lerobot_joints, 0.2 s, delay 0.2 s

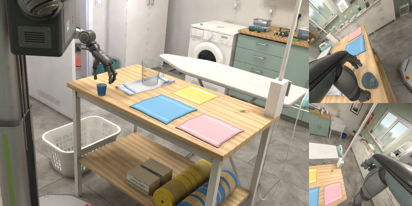R joints 118 4 39 12 -116 29, 707 69 1697, 0 0 -100, 100 0 0, 114, tips 18 -13 147, 25 124 148, 5 125 149, -15 125 145, -33 123 122. L joints -41 50 135 46 -45 -12, 248 410 956, 2 1 -100, -87 49 -1, 85, tips 18 -4 148, 28 -107 149, 8 -107 149, -12 -48 78, -25 -46 71. Torso joints 928. Camera 369 -1371 1618, 9 91 -41, 100 -7 7
{"right_j1.pos": 118.0, "right_j2.pos": 3.9, "right_j3.pos": 39.5, "right_j4.pos": 12.2, "right_j5.pos": -115.9, "right_j6.pos": 29.3, "right_grip.pos": 100, "right_thumb_x.pos": 17.7, "right_thumb_y.pos": -12.7, "right_thumb_z.pos": 147.0, "right_index_x.pos": 25.1, "right_index_y.pos": 124.1, "right_index_z.pos": 148.4, "right_middle_x.pos": 4.7, "right_middle_y.pos": 124.6, "right_middle_z.pos": 149.1, "right_ring_x.pos": -14.9, "right_ring_y.pos": 125.1, "right_ring_z.pos": 144.7, "right_little_x.pos": -33.4, "right_little_y.pos": 122.9, "right_little_z.pos": 122.4, "left_j1.pos": -40.9, "left_j2.pos": 50.2, "left_j3.pos": 134.6, "left_j4.pos": 46.4, "left_j5.pos": -45.0, "left_j6.pos": -11.6, "left_grip.pos": 74, "left_thumb_x.pos": 17.9, "left_thumb_y.pos": -4.3, "left_thumb_z.pos": 148.0, "left_index_x.pos": 28.0, "left_index_y.pos": -106.8, "left_index_z.pos": 149.3, "left_middle_x.pos": 7.5, "left_middle_y.pos": -107.2, "left_middle_z.pos": 148.8, "left_ring_x.pos": -11.6, "left_ring_y.pos": -47.6, "left_ring_z.pos": 78.4, "left_little_x.pos": -25.1, "left_little_y.pos": -46.4, "left_little_z.pos": 70.7, "t1.pos": 928.4}

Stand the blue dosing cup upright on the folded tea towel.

{"right_j1.pos": 118.0, "right_j2.pos": 3.8, "right_j3.pos": 39.4, "right_j4.pos": 12.2, "right_j5.pos": -115.8, "right_j6.pos": 29.3, "right_grip.pos": 100, "right_thumb_x.pos": 17.7, "right_thumb_y.pos": -12.6, "right_thumb_z.pos": 147.0, "right_index_x.pos": 25.1, "right_index_y.pos": 124.1, "right_index_z.pos": 148.4, "right_middle_x.pos": 4.7, "right_middle_y.pos": 124.6, "right_middle_z.pos": 149.1, "right_ring_x.pos": -14.9, "right_ring_y.pos": 125.1, "right_ring_z.pos": 144.7, "right_little_x.pos": -33.4, "right_little_y.pos": 122.9, "right_little_z.pos": 122.4, "left_j1.pos": -41.2, "left_j2.pos": 49.3, "left_j3.pos": 134.2, "left_j4.pos": 49.1, "left_j5.pos": -45.7, "left_j6.pos": -15.8, "left_grip.pos": 75, "left_thumb_x.pos": 18.0, "left_thumb_y.pos": -4.1, "left_thumb_z.pos": 148.0, "left_index_x.pos": 28.0, "left_index_y.pos": -107.0, "left_index_z.pos": 149.3, "left_middle_x.pos": 7.6, "left_middle_y.pos": -106.8, "left_middle_z.pos": 148.9, "left_ring_x.pos": -11.7, "left_ring_y.pos": -47.7, "left_ring_z.pos": 78.0, "left_little_x.pos": -25.0, "left_little_y.pos": -46.5, "left_little_z.pos": 70.1, "t1.pos": 928.4}
